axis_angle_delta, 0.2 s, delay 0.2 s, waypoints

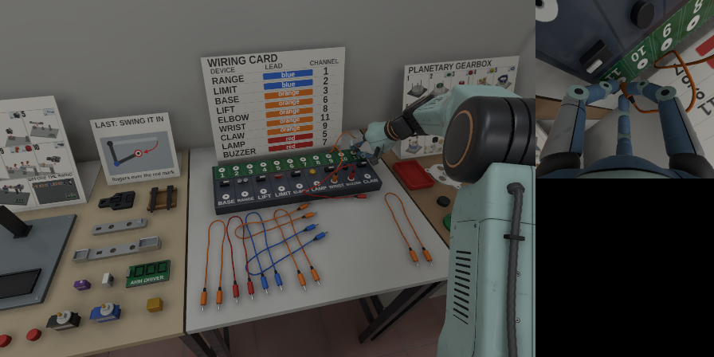R 656 -219 61, 55 22 -80, 71 38 59, 13, tips 0 -19 146, 10 5 143, -13 6 145. Base. Camera 62 195 598, 68 -13 -72, -19 -98 0

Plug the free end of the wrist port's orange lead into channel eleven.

position: 0.4 0.2 0.8; rotation: 0.42 -0.91 0.01 1.7; gripper: 1.6; thumb: 0.0 0.0 0.0; index: 0.1 0.1 0.0; middle: -0.1 0.1 0.0
base: -0.1 0.0 0.0
